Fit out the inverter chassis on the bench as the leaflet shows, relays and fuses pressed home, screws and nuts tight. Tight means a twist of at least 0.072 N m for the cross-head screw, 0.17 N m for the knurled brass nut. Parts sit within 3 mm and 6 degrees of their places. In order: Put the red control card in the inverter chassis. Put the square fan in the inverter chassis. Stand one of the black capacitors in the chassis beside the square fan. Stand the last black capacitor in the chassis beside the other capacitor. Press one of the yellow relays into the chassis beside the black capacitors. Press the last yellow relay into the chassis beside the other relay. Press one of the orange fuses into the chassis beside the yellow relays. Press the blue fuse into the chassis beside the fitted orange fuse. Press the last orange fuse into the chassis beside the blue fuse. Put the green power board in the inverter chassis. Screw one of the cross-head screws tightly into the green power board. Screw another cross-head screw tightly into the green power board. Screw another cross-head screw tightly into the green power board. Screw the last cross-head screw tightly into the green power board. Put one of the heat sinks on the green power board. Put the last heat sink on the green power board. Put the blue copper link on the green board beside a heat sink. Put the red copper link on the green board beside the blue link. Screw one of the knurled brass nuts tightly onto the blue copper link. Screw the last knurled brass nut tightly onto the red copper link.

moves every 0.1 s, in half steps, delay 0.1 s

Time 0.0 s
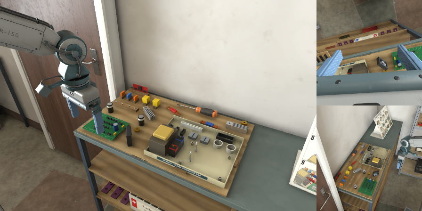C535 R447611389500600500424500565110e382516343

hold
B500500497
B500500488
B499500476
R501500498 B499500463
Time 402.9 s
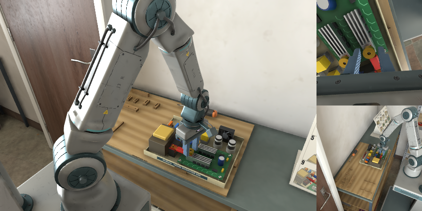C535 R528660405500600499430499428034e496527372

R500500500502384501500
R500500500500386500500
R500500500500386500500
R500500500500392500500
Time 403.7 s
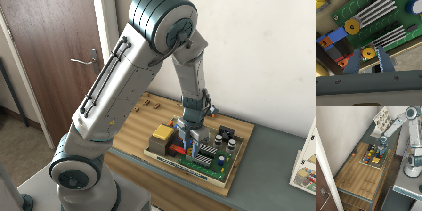C535 R529660405500600500558500419034e504529360

R500500500500502500494
hold
hold
R500500500500500500494
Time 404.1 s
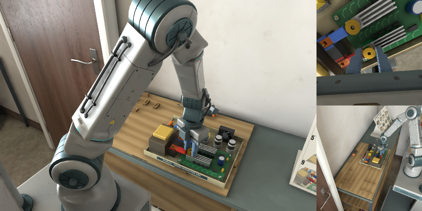C535 R529660406500600500558500418028e504529361

hold
R500500500498500499494
hold
R500500500500500500500
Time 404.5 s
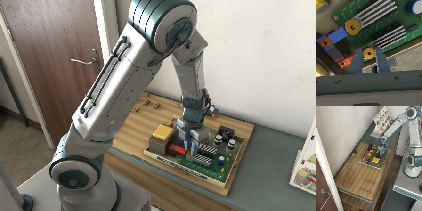C535 R529660405500600500558500418023e504529361

R500500500500508500500
R500500500500550500500
R500500500500594500500
R500500500500614500500
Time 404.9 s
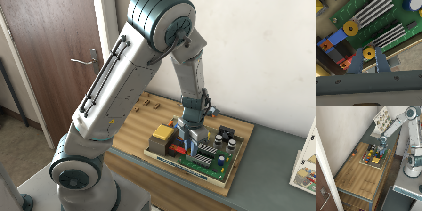C535 R529660405500600499544500410023e503529362

R500500500500618500500
R500500500498620499500
R500500500498620499500
R500500500500618500504
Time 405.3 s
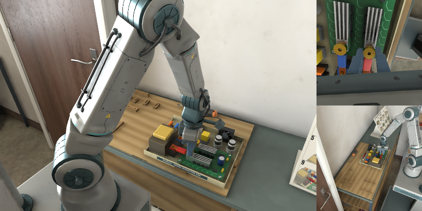C535 R528660405500600500460500408023e498527369

R500500500500618500500
R500500500499618502500
R500500500499620502500
R500500500500620500500
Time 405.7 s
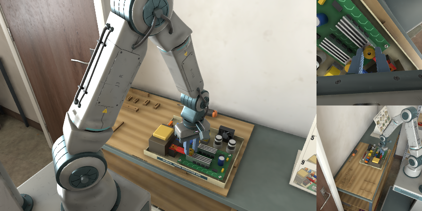C535 R528660405499600500401499484022e492526376

R500500500500618500500
R500500500500618500500
R500498500499620502500
R500498500499620502500
